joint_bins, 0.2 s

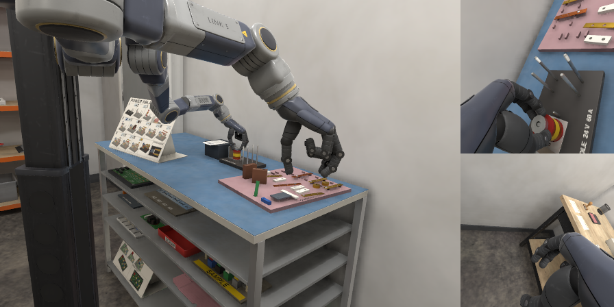R joints 65 97 -94 113 64 -60 58, 493 -240 257, 0 0 -100, 100 0 0, 49, tips 15 14 125, 24 79 126, 6 78 125, -10 40 66, -21 40 60. L joints 85 54 -46 45 69 -71 -65, 383 662 78, 1 0 -100, -100 7 -1, 21, tips 17 -29 124, 24 -64 125, 6 -67 125, -9 -41 58, -22 -40 53. Torso joints 701. Base. Camera 344 -817 428, 1 97 -25, 100 0 4

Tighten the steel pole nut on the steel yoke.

128 128 128 128 128 128 128 131 128 128 128 128 128 128 128 128 128 128 128 128 128 128 128 143 104 120 177 74 155 227 70 129 130 127 128 125 128 128 126 128 128 128 128 128 128 128 128 128 128 128
